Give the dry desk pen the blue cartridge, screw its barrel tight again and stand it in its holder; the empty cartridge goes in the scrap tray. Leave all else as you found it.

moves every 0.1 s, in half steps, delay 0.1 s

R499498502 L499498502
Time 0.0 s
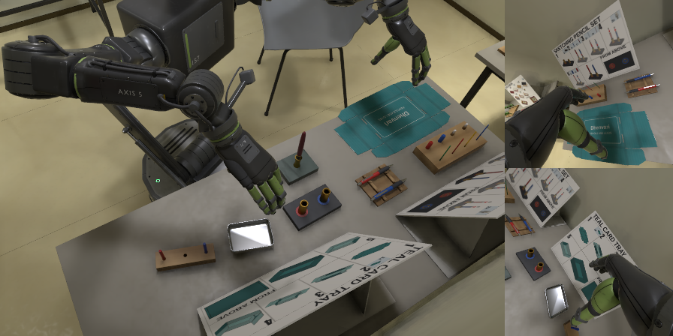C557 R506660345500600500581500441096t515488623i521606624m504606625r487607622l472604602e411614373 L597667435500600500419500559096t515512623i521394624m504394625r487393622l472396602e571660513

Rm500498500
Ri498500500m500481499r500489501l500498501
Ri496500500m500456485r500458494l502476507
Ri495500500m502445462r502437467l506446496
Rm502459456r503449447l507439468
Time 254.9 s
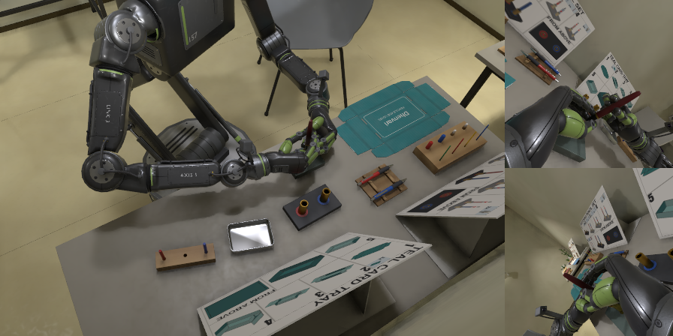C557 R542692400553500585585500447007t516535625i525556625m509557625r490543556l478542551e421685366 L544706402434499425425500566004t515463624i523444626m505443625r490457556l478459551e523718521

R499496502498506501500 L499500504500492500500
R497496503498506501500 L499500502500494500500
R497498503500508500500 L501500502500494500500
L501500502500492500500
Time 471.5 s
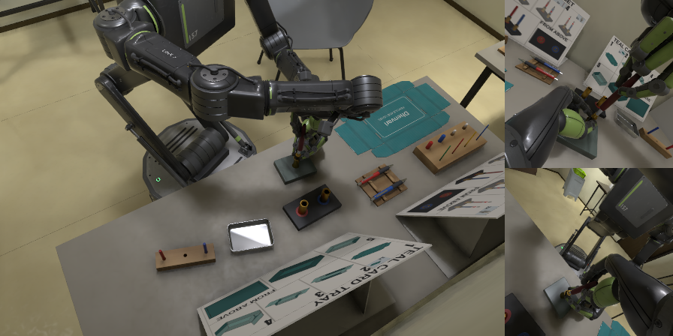C557 R537684396500600500424500565004t514536624i524554625m506556626r490543556l478542551e486634381 L538708397444531424420500559000t516463624i516443625m506455563r490457556l478458551e525716519

R499492502
hold
hold
hold
R498494501
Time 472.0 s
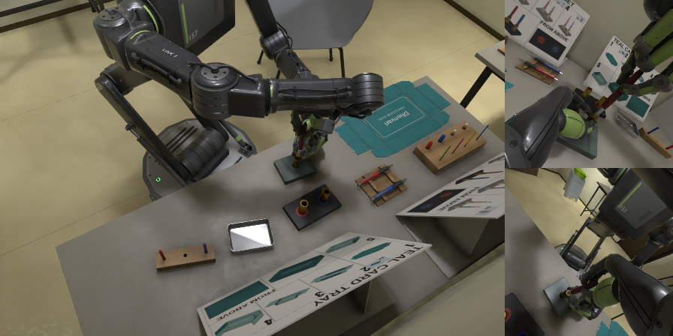C557 R537682396500600500423500564004t514536624i524554625m506556626r490543556l478542551e486634382 L538708397444531424420500559000t516463624i516443625m506455563r490457556l478458551e525716519

R498488501
R498482501e499484502
R496482501 Le501502498
R496480501t502511497i499494498m500495498e499480504
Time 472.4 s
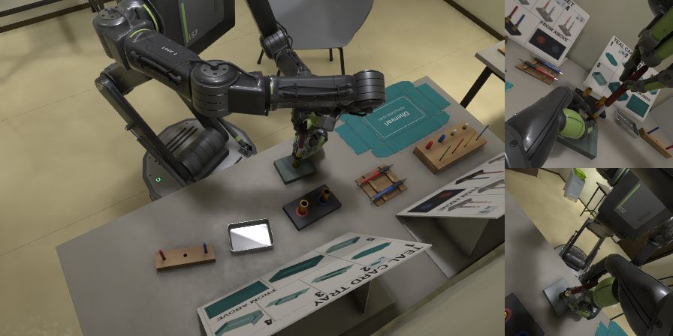C557 R537680396500600500423500564004t514536624i524554625m506556626r490543556l478542551e486632382 L538708397444531424420500560000t516463624i516443625m506455563r490457556l478458551e525715519

R496478501
R498472501e500474508
R498478501
R498476501e500476508
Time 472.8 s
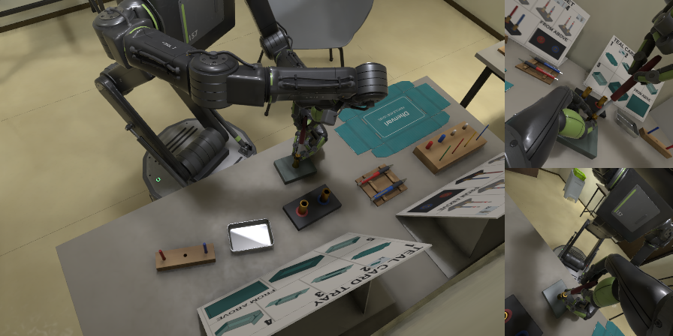C557 R537675396500600500423500564004t514536624i525554625m506556626r490543556l478542551e486628383 L538709397444531424420500559000t516463624i516443625m506455563r490457556l478458551e525716519

R498478501
R498478501e499478511
R497482503
R497482503e500482508
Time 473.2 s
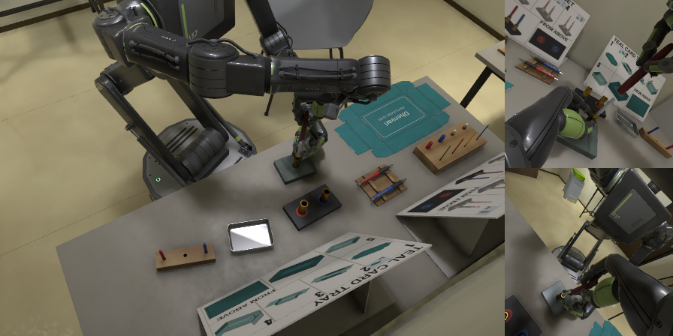C557 R537671396500600500423500564004t514536624i525554625m506556626r490543556l478542551e486623384 L538709397444531424420500559000t516463624i516443625m506455563r490457556l478458551e525716519

R498486501
Rt503510497m500494497
hold
hold
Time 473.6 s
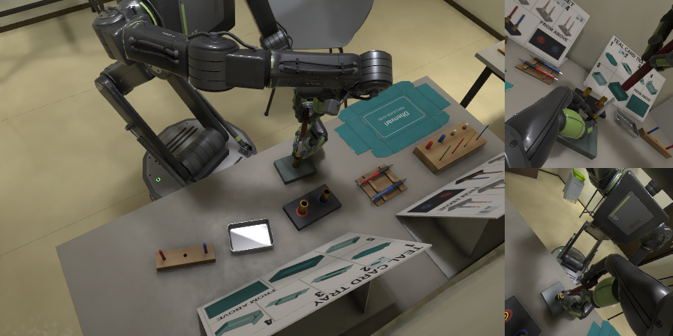C557 R537669396500600500423500564004t515536624i525554625m506556625r490543556l478542551e486620385 L538708397444531424420500559000t516463624i516443625m506455563r490457556l478458551e525716519

hold
R496498501499504498500 Lt501491497i501508497
R495498497499510498500 Lt500497499i500503499
R492498494500514500500 Lt500501500i500499500
